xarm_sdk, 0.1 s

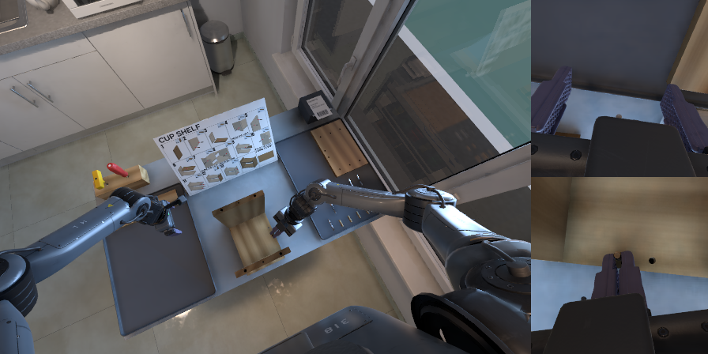R 273 -92 35, -15 56 -81, 96 27 1, 6. L 469 248 86, 0 -1 -100, 100 -1 0, 94. Base. Camera 209 -22 965, 30 -13 -94, -40 -92 0
right.set_servo_cartesian([273.0, -91.7, 34.6, 179.6, -35.7, 105.8])
right.set_gripper_position(56)
left.set_servo_cartesian([469.3, 248.5, 86.5, 179.8, 0.5, 89.4])
left.set_gripper_position(850)
base.move(0.0, 0.0, 0.0)

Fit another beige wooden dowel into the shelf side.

right.set_servo_cartesian([272.1, -91.3, 28.6, 179.6, -35.2, 105.7])
right.set_gripper_position(33)
left.set_servo_cartesian([469.0, 249.1, 86.6, 179.8, 0.5, 89.4])
base.move(-0.2, -0.1, 0.0)
